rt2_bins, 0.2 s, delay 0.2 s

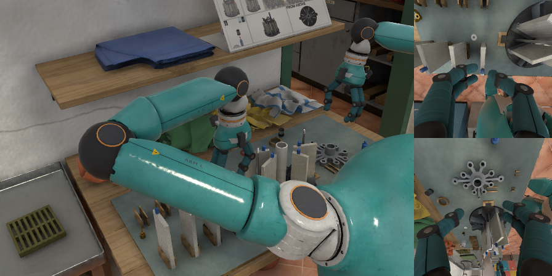R 428 -251 188, 0 26 -97, -100 0 0, 69, tips 0 -44 146, 12 42 147, -12 43 146. L 353 176 191, 0 0 -100, -2 -100 0, 17, tips 0 18 145, 12 -17 146, -12 -17 147. Base. Camera -257 574 753, 74 -41 -53, -51 -86 -6

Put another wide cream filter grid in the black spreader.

0 128 128 128 128 128 128 114 128 128 128 128 128 128 128 128 128 128 128 117 128 128 128 219 128 128 128 128 128 128 128 128 128 128 128 128
